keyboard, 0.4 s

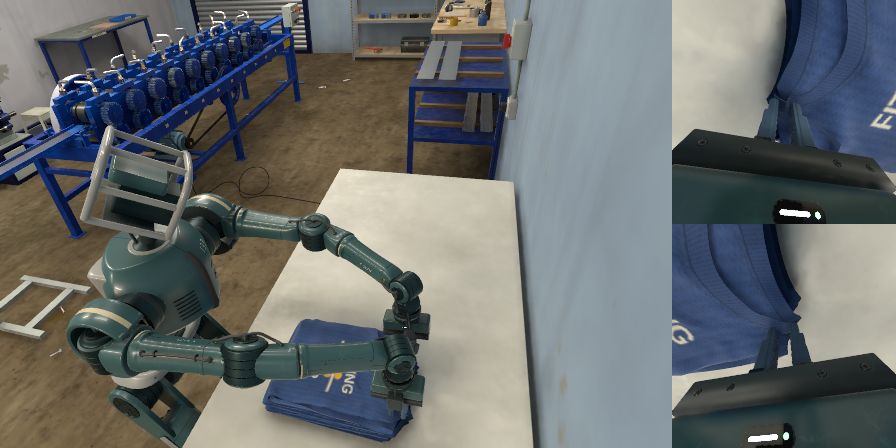R 77 936 560, 1 100 1, 96 -1 -27, 17. L 120 935 718, 2 99 -15, -96 6 27, 17. Base. Camera 1817, -4 58 81, 100 7 0

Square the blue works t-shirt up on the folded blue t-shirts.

R> a5 r1 w1 x8 L> a5 f1 w2 x9
